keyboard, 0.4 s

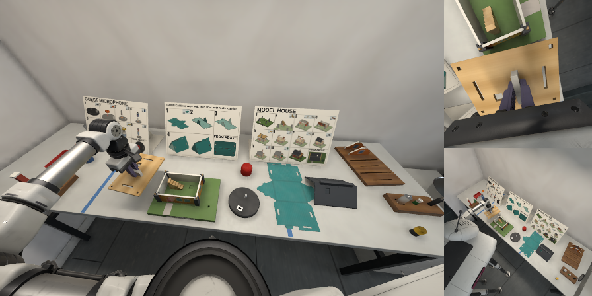R -364 508 372, 0 100 0, -23 0 -97, 11. Base. Camera 651, 0 70 71, 100 0 0

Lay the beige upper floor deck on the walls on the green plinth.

> d33 r1 w1 e16 x11
